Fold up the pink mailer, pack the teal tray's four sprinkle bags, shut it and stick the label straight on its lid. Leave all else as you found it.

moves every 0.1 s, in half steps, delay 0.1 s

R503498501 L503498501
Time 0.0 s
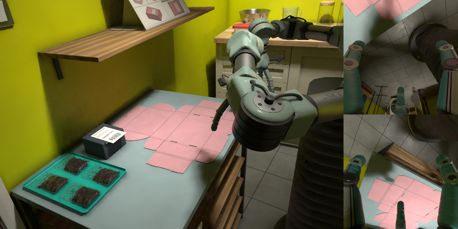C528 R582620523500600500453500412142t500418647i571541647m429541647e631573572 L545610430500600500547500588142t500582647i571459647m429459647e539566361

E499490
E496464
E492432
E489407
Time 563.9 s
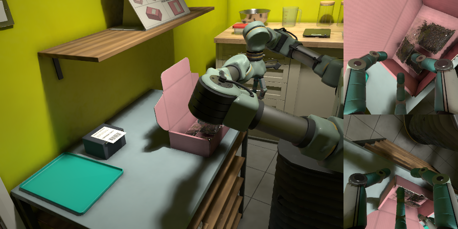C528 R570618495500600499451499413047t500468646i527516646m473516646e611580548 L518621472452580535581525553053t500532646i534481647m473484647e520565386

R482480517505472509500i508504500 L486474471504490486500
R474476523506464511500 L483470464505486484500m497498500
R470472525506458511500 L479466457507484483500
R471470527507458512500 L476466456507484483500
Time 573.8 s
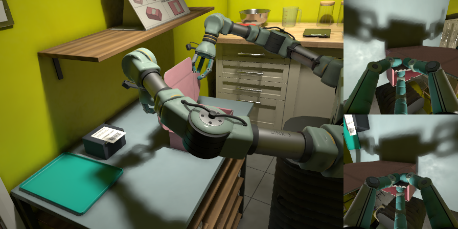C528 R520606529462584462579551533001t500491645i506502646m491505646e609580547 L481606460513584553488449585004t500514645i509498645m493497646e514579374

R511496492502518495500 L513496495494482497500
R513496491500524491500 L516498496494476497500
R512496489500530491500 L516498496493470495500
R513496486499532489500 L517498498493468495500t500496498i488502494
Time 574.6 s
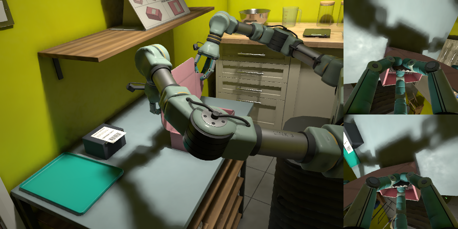C528 R523606526460588475591542504001t500492645i507501646m493506646e613578549 L485606459501588547457458580003t500512644i510500645m495495646e515576370

R510496481497534490500m509491494 L522496502493466492500i485499494
R509496479497534490500 L523496504493466492500m509510493
R507496480497534490500 L523496505493466492500t500498499
R506496478495534491500i485497492m508490494 L523496505493466492500i484498493
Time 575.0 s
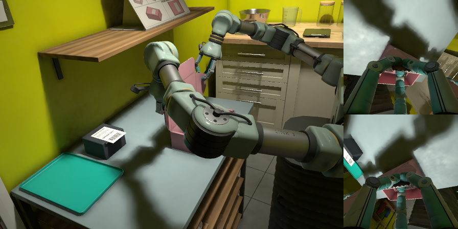C528 R525606525461590481592537486001t500492645i508501646m493506646e613576549 L487606458496590544441463571003t500512644i510500645m496495646e516575370

R504496477495534491500 L523496508493466492500m509510493
R502496478495534491500 L520498507495466491500
R502496478495534491500 L521498509495466491500
R502498478495536491500 L519498510495466491500
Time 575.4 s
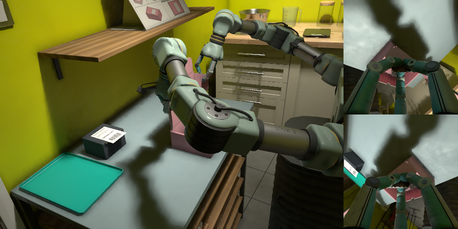C528 R526606522463592488588531463001t500491645i507502646m492505646e612574547 L490606459491592539423469556002t500513644i508500645m494496646e516573372

R502496478494536494500 L519498510495464491500
R502496478494536494500 L519498510498464492500i487498494
R499496478494536494500 L519498510498464492500
R497494479495536496500 L517498511498464492500
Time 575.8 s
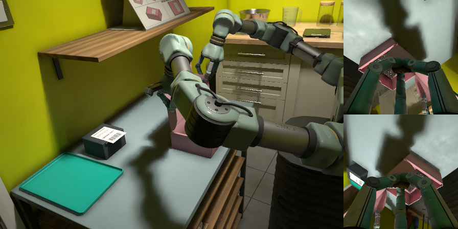C528 R526606519464593492579526445001t500491645i507502646m492505646e610573546 L493606460488593535412474540002t500513644i508500644m494497646e517571374

R497494479495536496500 L516498512498464492500
R497496481495536496500 L514498513499464494500
R497496481494536497500 L516498512499464494500
R495496482494536497500 L514500513501464493500
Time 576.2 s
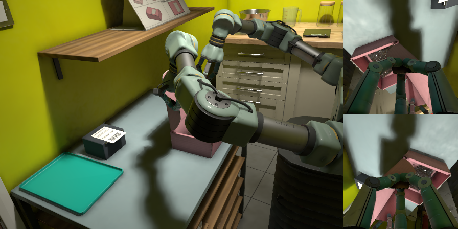C528 R525605516466594498563522426001t500491645i506502646m491504646e607571543 L495606462484594531404479516002t500513644i508500644m493497646e517569378

R494498481494536497500 L515500515501464493500i487496495m512509492
R494498481494536497500 L513498516501464493500
R496498484495532498500i488495493m510491493 L512498514501470493500t500496498i490501495m513507492
R498496488495524498500m512494493 L508500511502476495500
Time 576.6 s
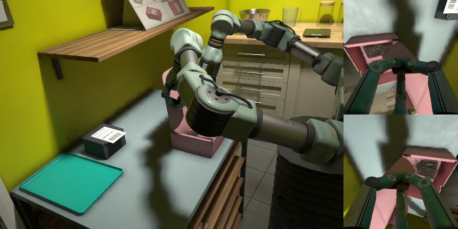C528 R524605513467595502548518414001t500491645i506501646m491504646e604570541 L496606464482594527402482497002t500513644i507500644m493497646e518569381

hold
R500496496
hold
R501498497500500500500
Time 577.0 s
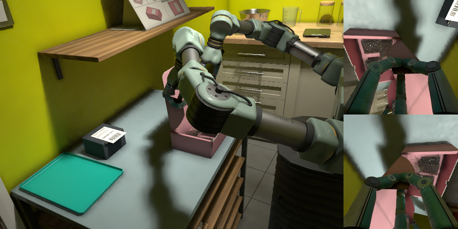C528 R524605512468595503538516409001t500491645i506501646m491505646e603570540 L497606465481595526402484486002t500513644i508500644m493497646e518568383

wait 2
R508500493502500504500 L511502499502500504500
R515502490503500510500 L517506493504500507500
R522504486508498514500 L524508489507500512500
R525506484510498518500 L526510486509502516500
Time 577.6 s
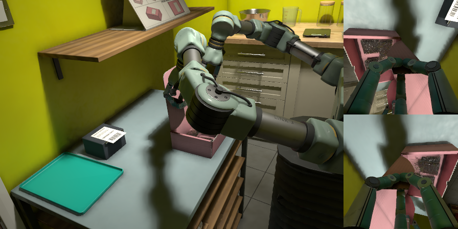C528 R525606512466594505537518409001t500491645i506501646m491505646e604570541 L498606465479594527403482485002t500513644i508501644m493497646e518569381

R525508484510498518500 L528512485510502518500
R524508482510500518500 L528512485510502518500
R524512482510500518500 L526514486510502518500
R527514483511500519500 L526516486512502518500
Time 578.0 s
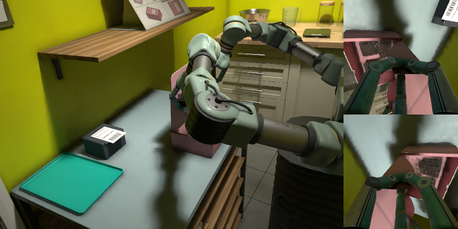C528 R529607510456589510535527410001t500491645i506501646m492505646e608573545 L502608462469589532405473484002t500513644i507501644m493497646e517571375

R525516484511498519500 L525518487512500518500
R524518485510498518500 L523518488510500518500
R516514487 L515514494
R510508493503500505500 L507510496503502505500
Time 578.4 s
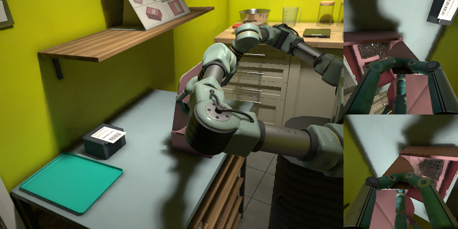C528 R533610507446582516531537413001t500491645i506501646m491504646e612575547 L506610460459582539409463481002t500513644i507501644m493497646e516574370

hold
hold
hold
R506508494502498504500 L504508500502500504500
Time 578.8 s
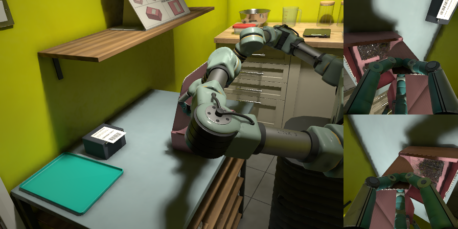C528 R534610506443581517529539413001t500491645i506500646m491504646e612576548 L507611460457581540410461481002t500512644i507501644m493497646e516574369

R513514491505498509500 L510512497505500509500
R518522488508498514500 L517520493506500515500
R519524485511500517500 L520522491508500519500
R520528487511500517500 L519524489511500519500
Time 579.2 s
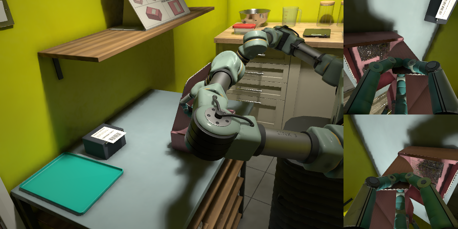C528 R536613505438576520527544415001t500491645i506500646m491504646e614577549 L508613459451576543413456480002t500512644i507501644m493497646e516576368

R518528488511500517500 L519526489511502519500
R517530489510500518500 L519526489510502518500
R515528490510500518500 L520526491510500518500
R513528491510498518500e496508500 L517526493510500518500
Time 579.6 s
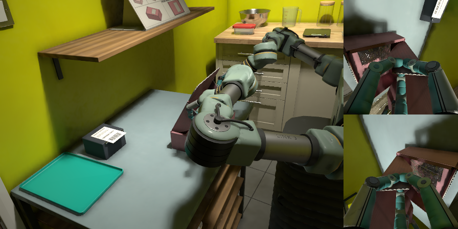C528 R538616503431568525522552417001t500491645i506500646m491504646e614579550 L511616457444568547418448477002t500512644i507501644m493497646e515578366

R511524492510498515500e498488496 L513524495509500516500
R508518493508498511500e500458488 L511518496507502512500e505484504
R506516494505500509500e503440480 L508514498503502510500e512458505
R504508498503500505500 L504506500
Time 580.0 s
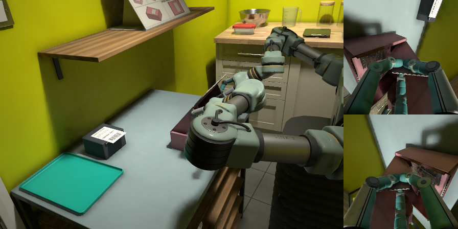C528 R540620502424559528517559421001t500491645i506501646m491504646e614577549 L513620456438559551423442473002t500512644i507501644m493497646e515579366

L504504500
L503502501500500500500
hold
hold
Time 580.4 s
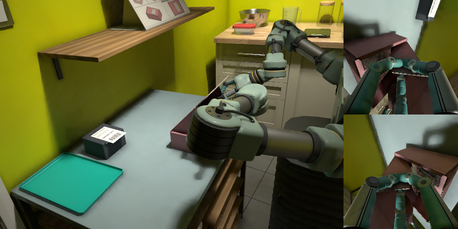C528 R541621502423557529515560421001t500491645i506501646m491504646e614571547 L514621456436557551424440473002t500512644i507501644m493497646e516574367

Lt500497499i492501496m513506492
Lt500501500i497498498m506502495
Lt500508502i508492502m494495499
Lt500513503i515488503m486491500
Lt500512503i516487503m485490501
Lt500509502i512488502
